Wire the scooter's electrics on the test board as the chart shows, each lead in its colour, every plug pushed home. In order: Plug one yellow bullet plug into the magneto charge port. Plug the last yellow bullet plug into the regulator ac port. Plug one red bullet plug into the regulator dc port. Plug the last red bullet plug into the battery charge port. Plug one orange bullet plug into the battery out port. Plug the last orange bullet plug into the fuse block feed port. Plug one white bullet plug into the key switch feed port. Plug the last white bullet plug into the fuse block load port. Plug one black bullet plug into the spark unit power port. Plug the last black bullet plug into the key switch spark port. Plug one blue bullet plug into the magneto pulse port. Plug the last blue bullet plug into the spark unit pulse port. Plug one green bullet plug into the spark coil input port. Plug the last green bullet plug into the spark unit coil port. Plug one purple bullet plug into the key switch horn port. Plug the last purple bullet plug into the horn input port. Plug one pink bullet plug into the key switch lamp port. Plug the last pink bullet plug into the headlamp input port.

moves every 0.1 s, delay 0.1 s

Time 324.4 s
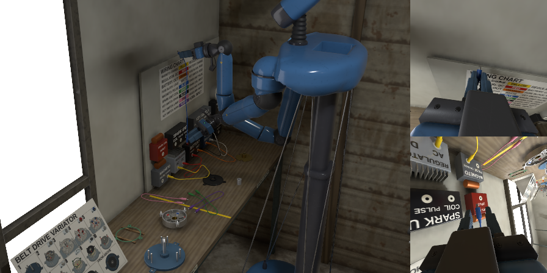C524 R477752799419546463543502410032e598747798 L471642802413525543544500590011e528706766

R499500499
hold
hold
R501500500500500501468
hold
hold
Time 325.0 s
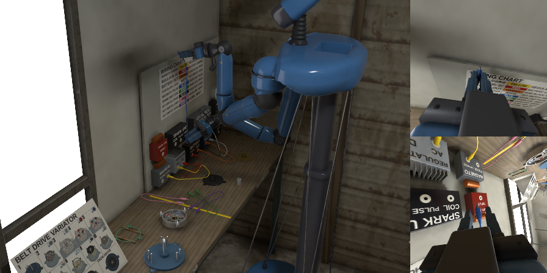C524 R477753799419545463543503410032e599747798 L471642802413525543544500590011e528706766

R500499500
hold
hold
hold
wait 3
R501499500503499500500 L499506497500499498500
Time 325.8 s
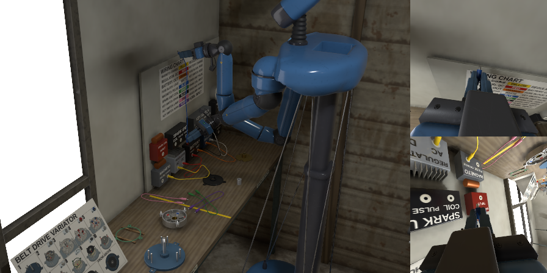C524 R477752799419545463543503410011e598747798 L471642802413525543544500590011e528706766

R501499501506498500500 L498514493499499497500
R501498502510497501500 L497522490498500497500
R502498502513496502500 L497528487498500496500
R502497502515495502500 L496531485498500495500
R503497503516495501500 L496533485498500495500
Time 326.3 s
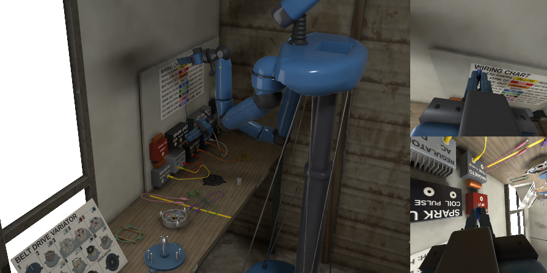C524 R478752800420550466548519414011e598747798 L469653797415531542544499590011e527714759

R503497504516494501500 L496534485497500495500
R503497504515494501500 L496534485497500494500
R502498504515494501500 L496535485497500494500
R502498504516493500500 L496535485497500494500
R502498503516493500500 L496535484497500494500
